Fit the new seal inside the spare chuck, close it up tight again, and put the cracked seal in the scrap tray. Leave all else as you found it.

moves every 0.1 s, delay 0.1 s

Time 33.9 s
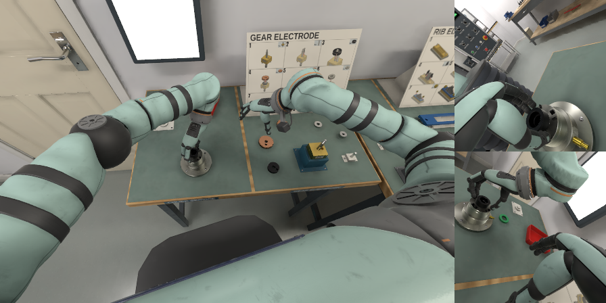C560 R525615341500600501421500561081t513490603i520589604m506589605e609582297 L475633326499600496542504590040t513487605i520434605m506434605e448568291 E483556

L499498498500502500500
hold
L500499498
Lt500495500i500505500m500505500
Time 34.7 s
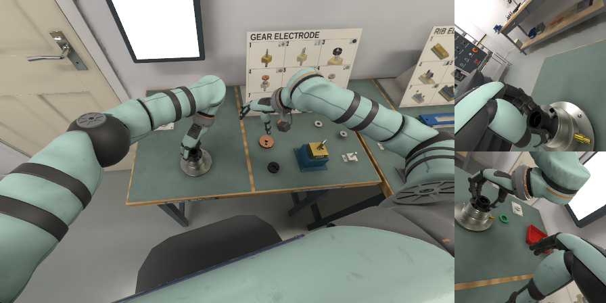C560 R525615341500600501421500561081t513490603i520589604m506589605e609582297 L475633326498600497550504586032t513484605i520439605m506439605e448567291 E483556

L499499498500499500500t500499500i501500500m500501500
L500499498500498500500t501492498i500502499m499502498
L500499499500497500500t502485497i499504499m499505498
L499499499500494500500t502481495i499507498m499507497
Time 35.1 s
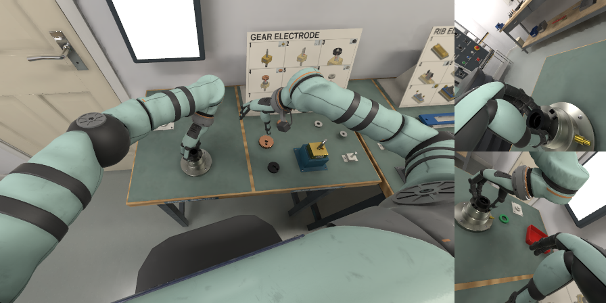C560 R525615341500600501421500561081t513490603i520589604m506589605e609582297 L475633326498600497547504588030t512483605i520441605m505441605e449568291 E483556

L499498498500488500500m500507498
L499498498501475500500t502483496i499508498m500508498
L498498497501459500500
L498498497500448500500
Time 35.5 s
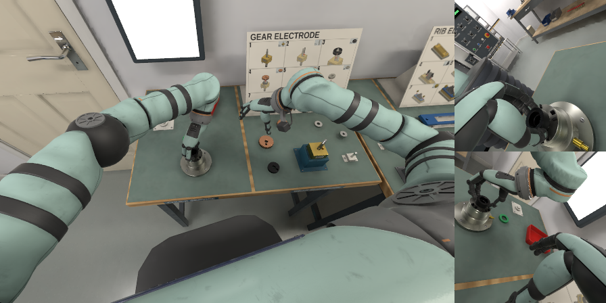C560 R525615341500600500421500561081t513490603i520589604m506589605e609582297 L475633325499600497528504596028t512482604i520441605m505441605e447568291 E483556

L498498498500445500500
L499498498500445500500e450514489
L499498498500445499500
L499498498501445499500
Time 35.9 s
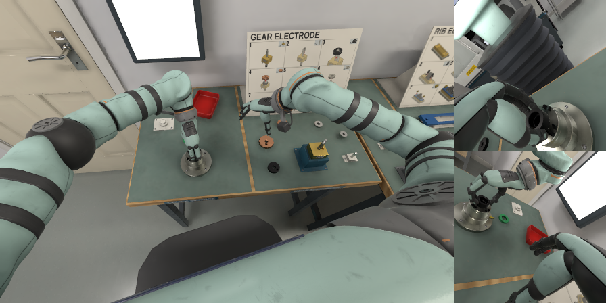C560 R525615341500600500421500561081t513490603i520589604m506589605e610582297 L475633325500600497441503580028t511482604i520441605m505441605e423572286 E483556

L499498498501445500500
L498498499501445499500
L498499499501445499500
L498499499501446499500
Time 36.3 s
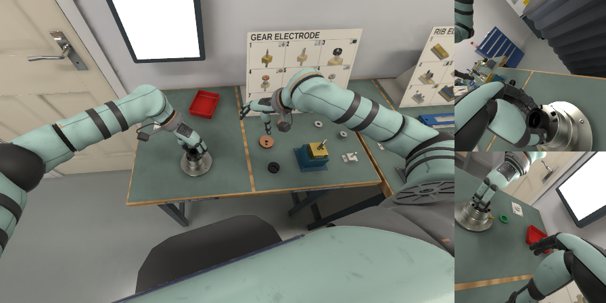C560 R525615341500600501421499561081t513490603i520589604m506589605e610582297 L475633325501600499400501509028t512481604i520441605m505441605e403574276 E483556

L498499498501448499500e477495485
L499500497500450499500e488514483
L500500497501449500500
L500499498501447500500
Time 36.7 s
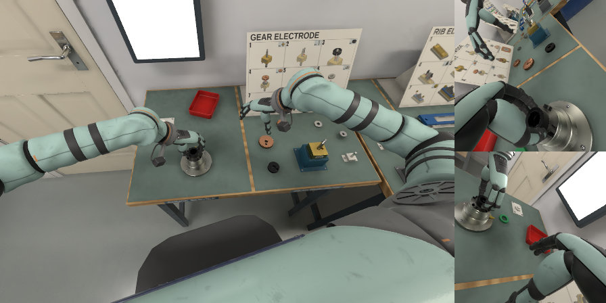C560 R525615342500600500421500561081t513490603i520589604m506589605e609582297 L476633325501600500423501436028t511481604i520440605m505440605e397578269 E483556

L500499498502446500500t504485496i499509498m500509497
L500499498502445501500
L500499499501444501500
L500499499501448501500
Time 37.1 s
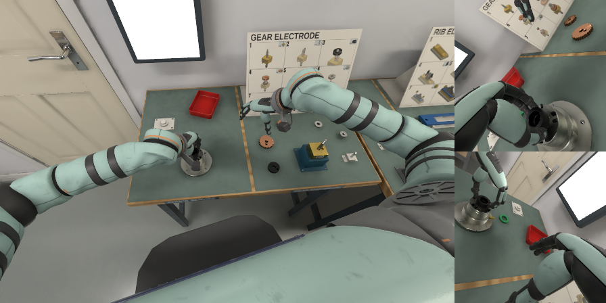C560 R525615342500600501421500561081t513490603i520589604m506589605e610582297 L476633325500600502495502400028t513481604i521440605m505440605e410594268 E483556

L500499499502459501500
L500499498501472502500e536520496
L500499498501486502500
L500499498501495501500
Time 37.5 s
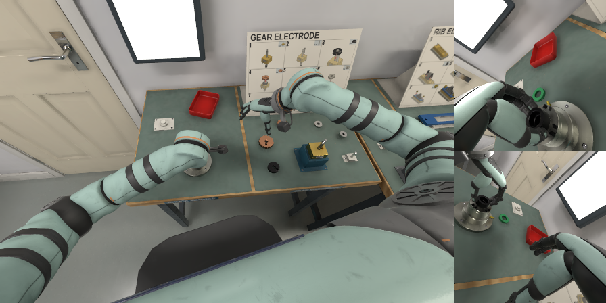C560 R525615342500600501421500561081t513490603i520589604m506589605e609582297 L476633326499600502547503412028t513481604i521441605m505441605e424603266 E483556

hold
hold
L500499499500501500500t502489498i499506499m500505499
L500499499500506500500t500498500i500501500m500501500
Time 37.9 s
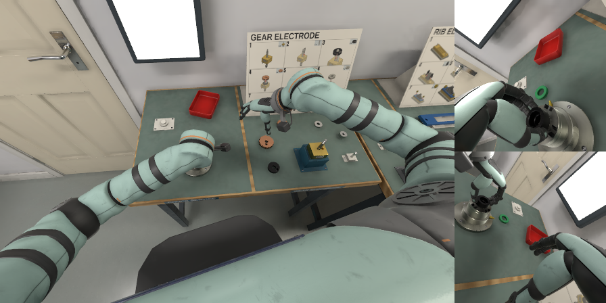C560 R525615342500600501421500561081t513490603i520589604m506589605e609582297 L476633325498600503549503413028t513481604i521441605m505441605e425604266 E483556

L499498499500526500500t500501500i500499500m500499500
L499499499500547500500t500501500i500499500m500499500
L499499499499556500500t500502500i500498500m500498500
L498498499499558499500t500502500i500498500m500498500e454457502
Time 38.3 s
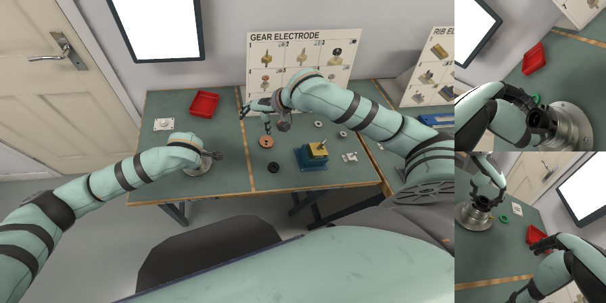C560 R525615342500600501421499561081t513490603i520589604m506589605e609582297 L476633325499600503502503400032t513483604i521439605m505439605e407591268 E483556

L499497498499559499500t500504500i500496500m500496500
L499497498499558499500
L499497499499554498500i500499500e490455516
L498497501499549498500
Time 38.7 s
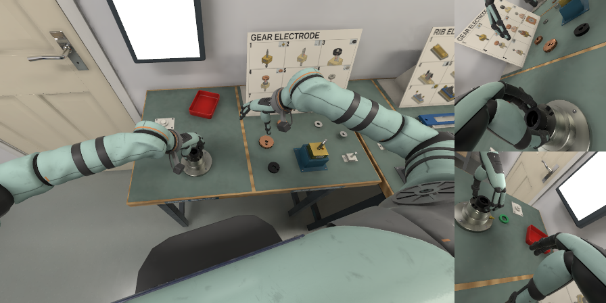C560 R525615342500600501421500561081t513490603i520589604m506589605e610582297 L476633324500600501424500434039t513487604i521435605m505435605e397572273 E483556

L498497503500549499500
L500496501499554498500i500499500
L501496499498558498500
L501497499499558498500
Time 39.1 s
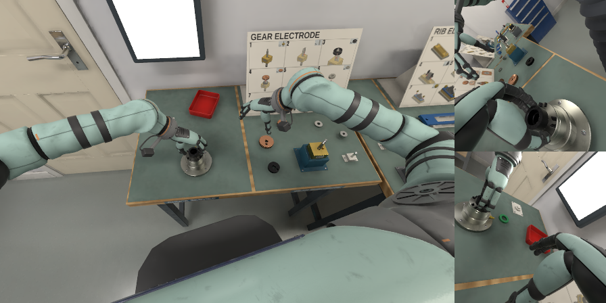C560 R525614341500600501421500561081t513490603i520589604m506589605e610582297 L475632325501600499400501507040t513487604i521435605m505435605e406572279 E483556

L502498499499558499500
L502498498500559500500
L501498498500558500500
L500498498500558501500
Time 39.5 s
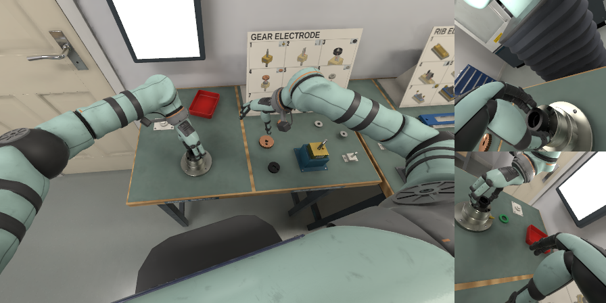C560 R525615341500600501421500561081t513490603i520589604m506589605e610582297 L475632325502600498434503575040t513487604i521435605m505435605e423572287 E483556

L500498498500558501500i499500500
L500498498500558501500e548492503
L499498498500551501500
L499498498501538501500e516493502
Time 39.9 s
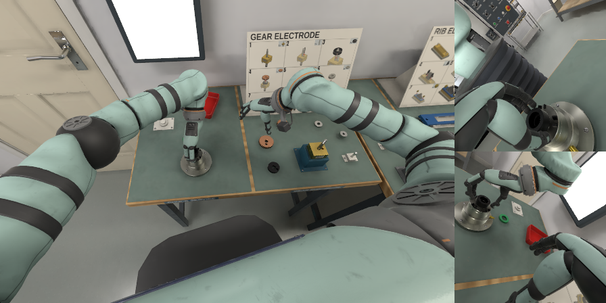C560 R525615341500600501421500561081t513490603i520589604m506589605e609582297 L475633325500600496524504597040t513487604i520434605m505435605e447568291 E483556

L499499498501523501500
L499499499500510501500
hold
hold
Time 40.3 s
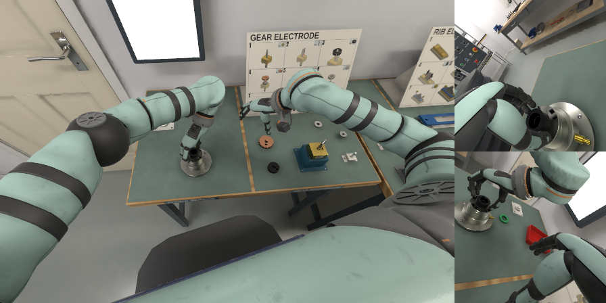C560 R525615341500600501421500561081t513490603i520589604m506589605e609582297 L475633326498600497551504586040t513487604i520434605m505435605e449567291 E483556

Lt500499500m500501500
L500498498500499500500t500495500i500505500m500505500
hold
L500499498501499500500t499495500m500505500
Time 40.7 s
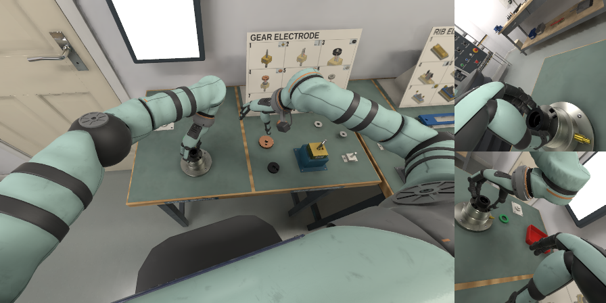C560 R525615341500600501421500561081t513490603i520589604m506589605e609582297 L475633326498600497550504586034t513484605i520438605m505438605e449567291 E483556

L499499498501498500500t499496500i500504500m500505500
L499498498t500501500i500505500m500505500
L500498499500499500500t500501500i500502500m500500499
L500498499500498500500t501493499m500503499
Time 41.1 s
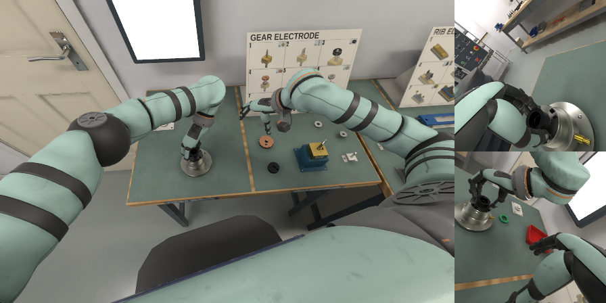C560 R525615341500600501421500561081t513490603i520589604m506589605e609582297 L475633326498600497549504587032t513484605i520440606m505440606e449567291 E483556

L499498499500496500500t501487498i499505499m500506498
L499498499500490500500t501485497i499506499m500508498
L499498499500482500500i499507498
L499498498500467500500t502485497i499508498m500509497
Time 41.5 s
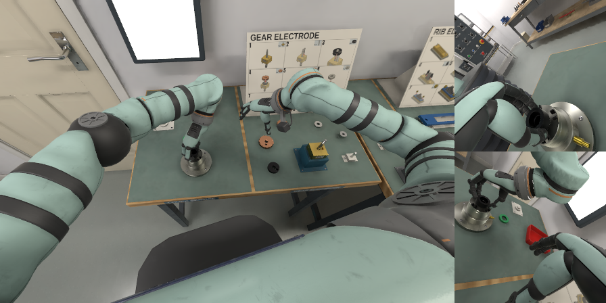C560 R525615341500600500421500561081t513490603i520589604m506589605e609582297 L475633326498600497538504592029t512482604i520440606m505440606e449567291 E483556

L499498498501453500500m500510497
L499498498501446499500t502483496i499508498e459510498
L499498498500445499500m499510497
L499498499500445499500
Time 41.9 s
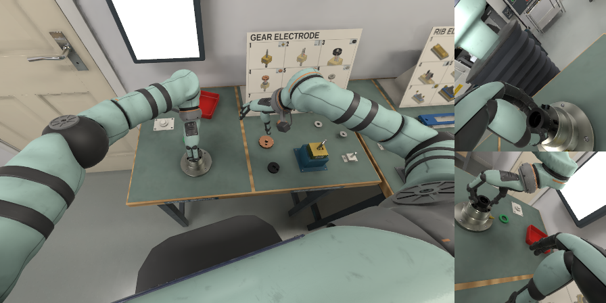C560 R525615341500600500421500561081t513490603i520589604m506589605e609582297 L475633325500600497459503591028t512482605i520441605m506441605e433570290 E483556

L499498498500445500500
L498498498500444500500
L498498498501445499500
L498498498501445499500
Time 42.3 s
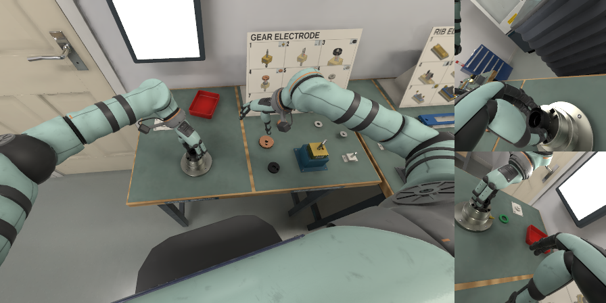C560 R525615341500600501421499561081t513490603i520589604m506589605e610582297 L475632325501600499405502530028t512482605i520441605m505441605e409573280 E483556

L498498498501445499500
L498498498501448500500
L499498497501452500500e482495488
L500498496501452499500e491521483
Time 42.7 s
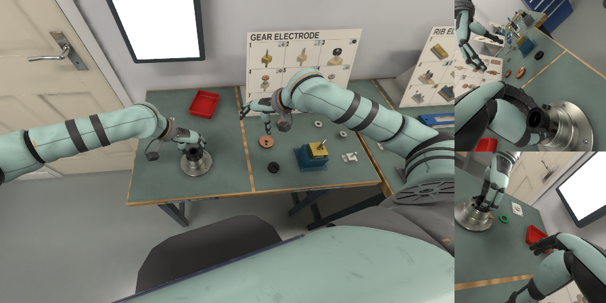C560 R525615342500600501421499561081t513490603i520589604m506589605e610582297 L476632325501600500408501461028t512481604i520440605m505441606e399570275 E483556

L500498497501449499500e501536483
L500497498501447500500
L500496498502445500500
L501496498502444501500
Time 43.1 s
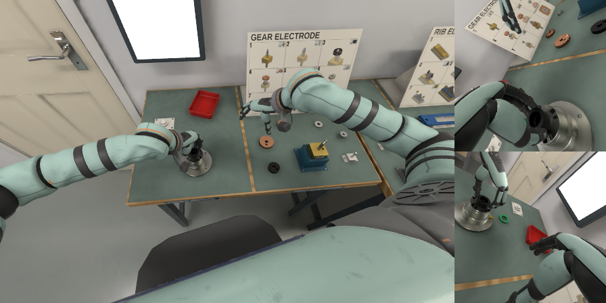C560 R525615341500600500421500561081t513490603i520589604m506589605e610582297 L476632325501600501472501404028t512481604i520440605m505441606e402585269 E483556

L501495498502444501500
L500495499502452501500
L500496499501464502500
L500495499501478502500
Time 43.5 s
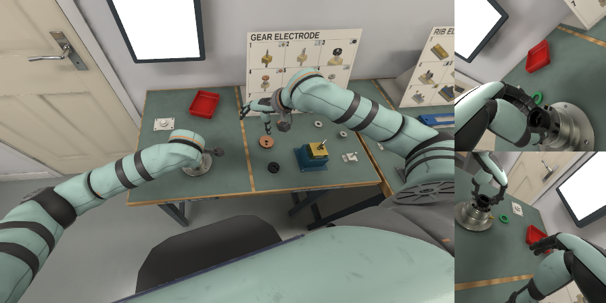C560 R525615342500600501421500561081t513490603i520589604m506589605e609582297 L476631325500600502537502407028t513481605i520440605m505441606e416597269 E483556

L500493499501491501500
L499492499
L499492499
L500494499
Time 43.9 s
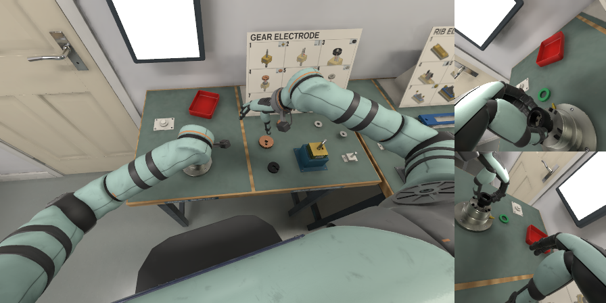C560 R525615342500600501421500561081t513490603i520589604m506589605e609582297 L476628326499600503549503413028t513481605i520440605m505442606e424602268 E483556

L500496498500500501500
Le499497503
hold
hold
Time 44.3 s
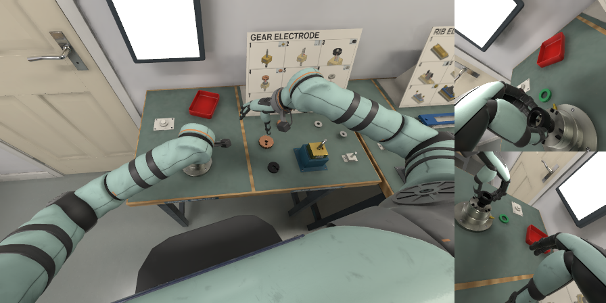C560 R525615342500600501421500561081t513490603i520589604m506589605e609582297 L476628325498600502549503413028t513481605i520440605m505442606e424601269 E483556

R498499498i500499500 L498498499
R490500496t500504501i500495501m500495500 L493500498500501500500
R480503493 L486501497500504500500
R467506489t500504501 L474502496500509500500
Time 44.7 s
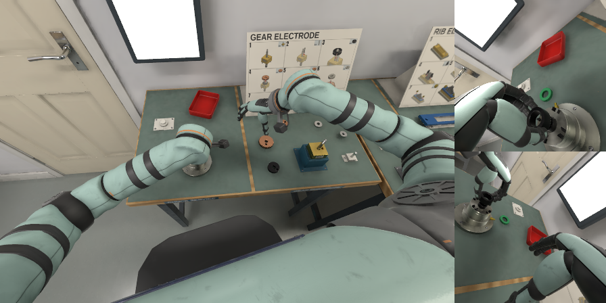C560 R520616340500600500421500561080t513492604i520585605m505586605e606584299 L473628325498600502546503412028t513481605i520440605m505442606e420600268 E483556

R457508486t500508502i500496501 L463504495500513500500
R452509485t500501500i500499500m500499500 L454506493500519499500
R450509484 L449508492500523499500
R451509483500500500500 L453518492500524500500e447472468
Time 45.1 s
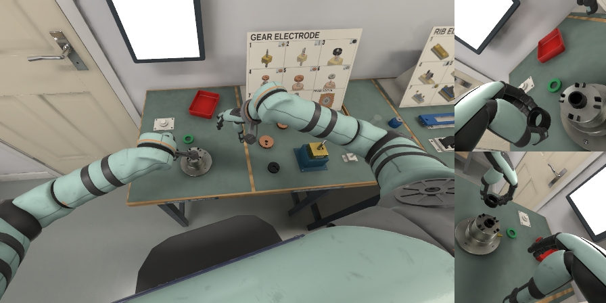C560 R501621334500600500421500561075t513496605i520583605m505584605e590593306 L455632322499600503521503402028t513481605i520440605m505442606e396591258 E483556

R453509482i500501500 L462529493500521500500
R455509484 L476532495500513499500
R459510487 L489531497500506499500
R471511491 L497522498500502500500
